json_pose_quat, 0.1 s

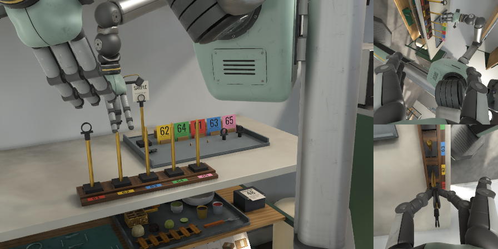R 486 -176 226, -4 3 -100, -67 74 5, 11, tips 0 -15 145, 23 90 140, 0 13 147, -23 83 143. L 206 367 495, 11 -88 -47, 24 -44 87, 126, tips 0 76 145, 23 -74 147, 0 -74 147, -23 -74 147. Base. Camera -89 827 527, 32 -91 -27, -95 -32 -3
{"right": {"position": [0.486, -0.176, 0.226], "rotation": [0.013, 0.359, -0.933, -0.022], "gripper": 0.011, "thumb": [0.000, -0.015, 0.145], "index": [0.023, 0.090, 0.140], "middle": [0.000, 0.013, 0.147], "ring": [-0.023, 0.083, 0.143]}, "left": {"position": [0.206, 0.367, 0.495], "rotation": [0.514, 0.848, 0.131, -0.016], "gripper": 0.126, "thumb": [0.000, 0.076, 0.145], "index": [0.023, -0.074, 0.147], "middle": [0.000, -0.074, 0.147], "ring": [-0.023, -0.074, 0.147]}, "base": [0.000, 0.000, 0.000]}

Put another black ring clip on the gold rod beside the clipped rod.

{"right": {"gripper": 0.000, "thumb": [0.000, -0.010, 0.143], "index": [0.023, 0.090, 0.139], "middle": [0.000, 0.005, 0.143]}, "left": {"position": [0.207, 0.367, 0.495]}}
